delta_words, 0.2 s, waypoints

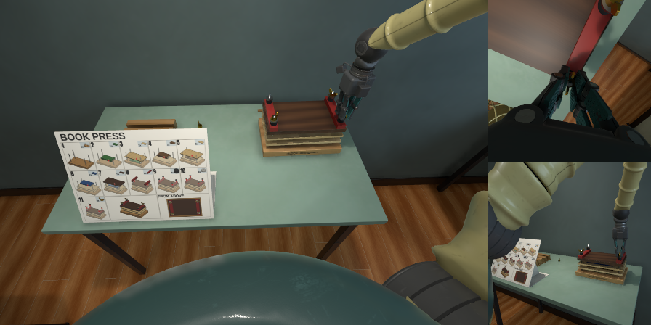R 349 535 648, 0 100 0, 98 0 21, 14. Head -14 52. Camera 722, 0 78 62, 100 0 0

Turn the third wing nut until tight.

R right 1 up 2 tipaway 0 close 14
